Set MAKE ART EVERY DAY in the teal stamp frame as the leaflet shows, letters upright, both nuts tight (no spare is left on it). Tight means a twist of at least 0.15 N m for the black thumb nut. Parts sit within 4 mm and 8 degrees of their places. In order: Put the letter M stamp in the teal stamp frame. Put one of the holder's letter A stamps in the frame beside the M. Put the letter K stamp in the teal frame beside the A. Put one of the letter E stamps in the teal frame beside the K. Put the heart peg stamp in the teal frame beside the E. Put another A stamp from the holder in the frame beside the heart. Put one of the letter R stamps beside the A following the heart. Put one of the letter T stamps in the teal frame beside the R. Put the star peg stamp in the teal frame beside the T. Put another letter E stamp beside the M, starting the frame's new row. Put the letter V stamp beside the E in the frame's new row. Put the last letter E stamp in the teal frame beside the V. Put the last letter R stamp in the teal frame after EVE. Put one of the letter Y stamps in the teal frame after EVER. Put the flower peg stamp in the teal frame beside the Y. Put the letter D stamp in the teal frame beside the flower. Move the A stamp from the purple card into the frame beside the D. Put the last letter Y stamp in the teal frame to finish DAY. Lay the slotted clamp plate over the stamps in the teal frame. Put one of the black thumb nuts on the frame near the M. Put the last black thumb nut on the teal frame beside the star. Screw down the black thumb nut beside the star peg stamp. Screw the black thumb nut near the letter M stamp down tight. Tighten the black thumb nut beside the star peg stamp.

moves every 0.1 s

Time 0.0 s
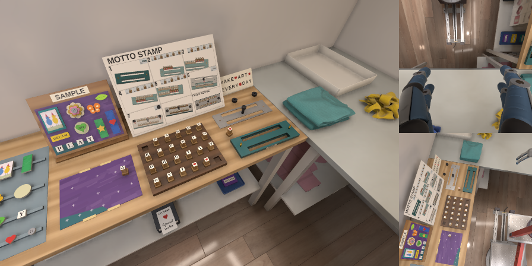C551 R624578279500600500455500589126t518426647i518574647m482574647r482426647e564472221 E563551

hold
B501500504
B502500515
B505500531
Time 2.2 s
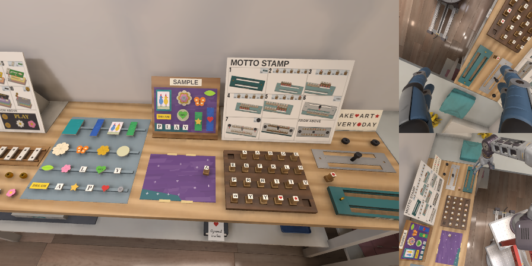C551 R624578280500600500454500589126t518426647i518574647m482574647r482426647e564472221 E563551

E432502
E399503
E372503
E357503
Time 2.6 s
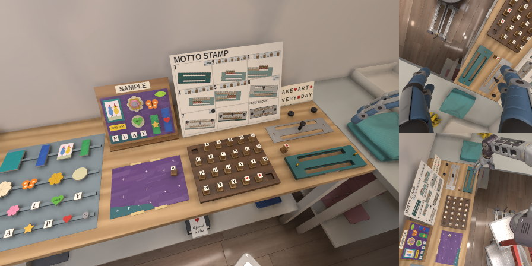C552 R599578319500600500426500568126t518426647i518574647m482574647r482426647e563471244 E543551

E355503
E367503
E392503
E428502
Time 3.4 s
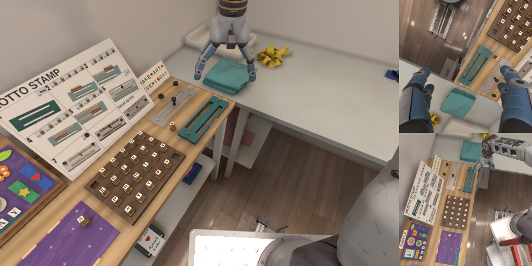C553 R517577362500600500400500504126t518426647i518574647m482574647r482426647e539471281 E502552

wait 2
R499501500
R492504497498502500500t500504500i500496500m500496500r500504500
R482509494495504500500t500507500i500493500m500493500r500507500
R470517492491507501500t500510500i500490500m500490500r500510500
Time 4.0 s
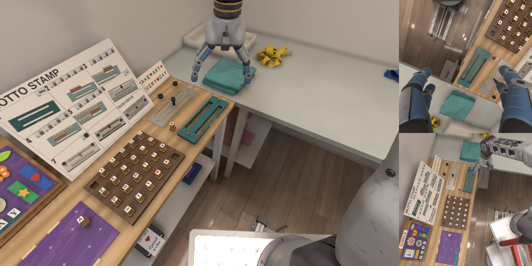C553 R514579361500600497400500506124t518430647i518570647m482570647r482430647e538472283 E502552

R462523490489510501500t500510500i500490500m500490500r500510500
R456526489487511502500t500509500i500490500m500490500r500510500
R453527487487511503500t500507500i500489500m500489500r500511500
R453527487487512504500t500505500i500489500m500489500r500511500
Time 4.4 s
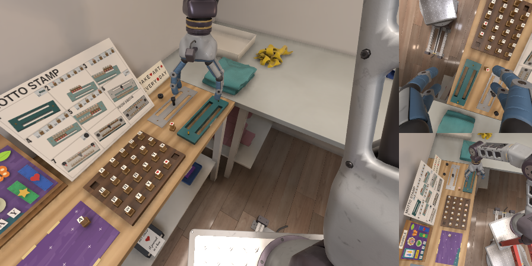C553 R496589356496598480402501521099t518442647i518557647m482557647r482443647e529478294 E502552

R453525486487512504500t500505500i500489500m500489500r500511500
R454525485487512505500t500506500i500489500m500489500r500511500
R453525485487512506500t500507500i500489500m500489500r500511500
R454525485487512506500t500508500i500489500m500489500r500511500
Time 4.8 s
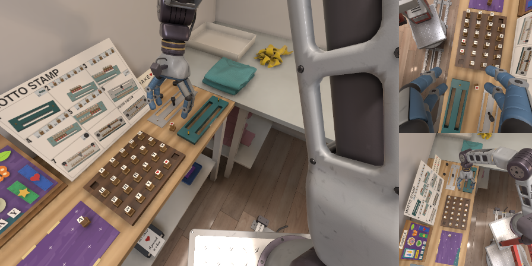C553 R476600349486592464407501538079t518449647i518544647m482544647r482456647e520487303 E502552

R454525487487512507500t500509500i500489500m500489500r500511500
R460526489489511507500t500509500i500488500m500488500r500512500
R468527491491509506500t500509500i500488500m500488500r500512500
R481524495495506504500t500509500i500488500m500488500r500512500
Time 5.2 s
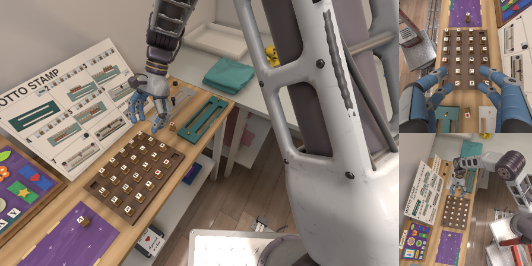C553 R459610343473583452414501551055t518460647i518531647m482531647r482469647e512496311 E502552

R493519499t500509500i500494500m500494500r500506500
R499510500t500510500i500494500m500494500r500506500
R500504500500500501500t500511500
Ri500498499m500498499r500502499
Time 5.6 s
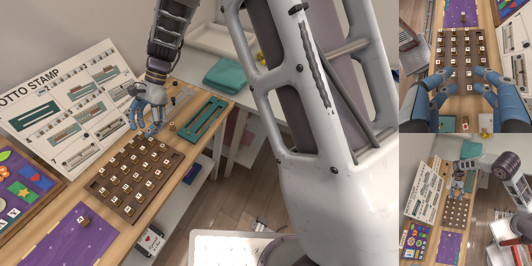C553 R457615343470582452415500553035t518472647i518523647m482523647r482477647e510499314 E502552

Rt500507498i500489497m500489497r500511497
R500501501t500502500i500499500m500499500r500501500
R499506502t500503500i500498500m500498500r500502500
R498512504i500504501m500504501r500496501
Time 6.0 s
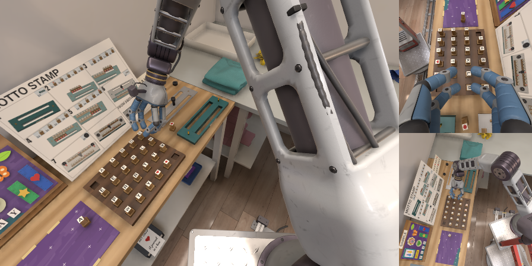C553 R457616343470582452415500553025t518478647i518518646m482518646r482482646e510500314 E502552

R497519506500499500500
R497522508500498500500
R497520507
R498514504
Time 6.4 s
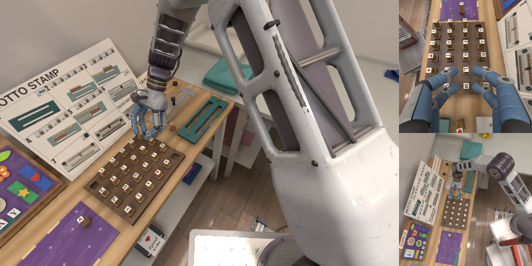C553 R456625346471582451414500551025t518479647i518521646m482521646r482479646e507506319 E502552

hold
R500503500
hold
hold
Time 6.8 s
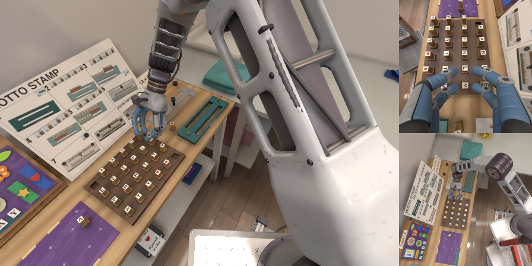C553 R455626346470582451414500552025t518479647i518521646m482521646r482479646e507508320 E502552

R501505500
R502511499
R502514500
R501514501t500502500i500499500m500499500r500501500
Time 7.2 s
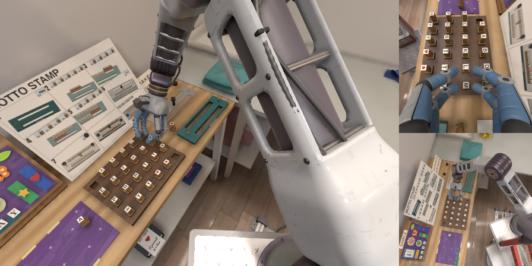C553 R456630346470582451414500552025t518479647i518521646m482521646r482479646e506509321 E502552

R500514501t500505500i500495500m500495500r500505500
R500512500t500505500
R500506500t500505500i500495500m500495500r500505500
Rt500505500i500495500m500495500r500505500
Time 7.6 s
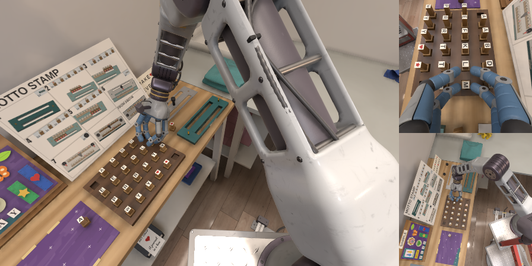C553 R456635347470582451414500552016t518485647i518516646m482516646r482484646e505512323 E502552

Rt500505500i500495500m500495500r500505500
Rt500505500i500495500m500495500r500505500
Rt500505500i500495500m500500499r500500499
Rt500505500i500495500m500500499r500500499
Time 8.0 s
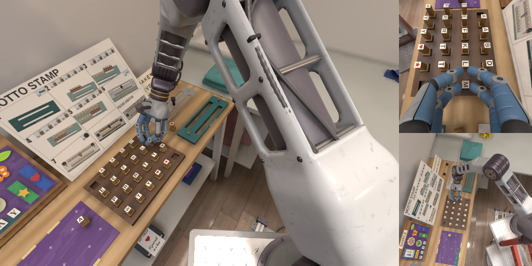C553 R456635347470582451414500552004t518491647i518511647m482514647r482486647e505512323 E502552

Rt500505500i500495500
Ri500495500
Rt500502499i500496498m500496499r500504499
Rt500507496i500489494m500488496r500512496
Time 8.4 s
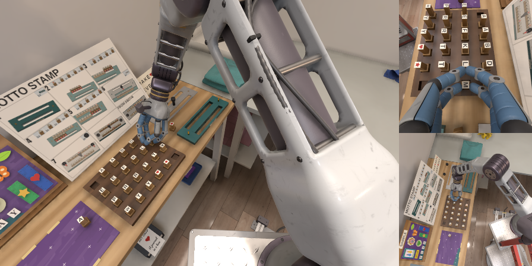C553 R456635347470582451414500552000t518494647i518507647m482514646r482486646e505512323 E502552

R500499500t500513492i500481489m500480491r500520491
R500490500t500516491i500478487m500476488r500523488
R501480501
R505470504r500522489
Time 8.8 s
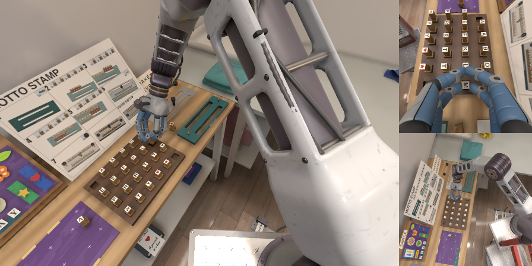C553 R456629347470582451414500552000t518496646i518506645m482512646r482488645e506510322 E502552

R511466507t500514492
R523474514500501500500
R534487521
R542497528499502500500
